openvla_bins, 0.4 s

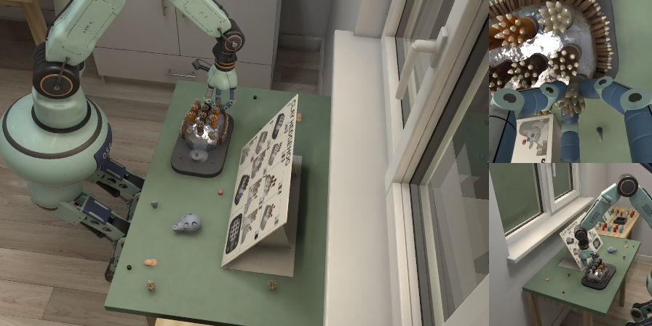R -82 -181 1556, -15 69 71, 80 -33 50, 12, tips 0 -12 146, 14 9 146, -12 6 146. Base. Camera 1210, 2 -63 -78

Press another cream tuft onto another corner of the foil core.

128 127 127 128 128 128 0 128 128 128 128 128 128 128 129 128 128 128 128
